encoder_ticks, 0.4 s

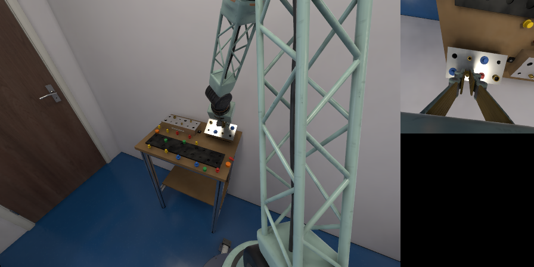R joints 10 24 133 -109 20 140, 692 -228 993, 41 -41 -82, 70 71 0, 12. Torso joints 82. Base. Head -21 39. Camera 60 179 1523, 72 -28 -63, -36 -93 0
2160,2322,3559,811,2281,3635,12,82,0,0,2048,1809,2493

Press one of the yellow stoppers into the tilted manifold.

2160,2322,3559,812,2281,3634,22,82,0,0,2048,1810,2493
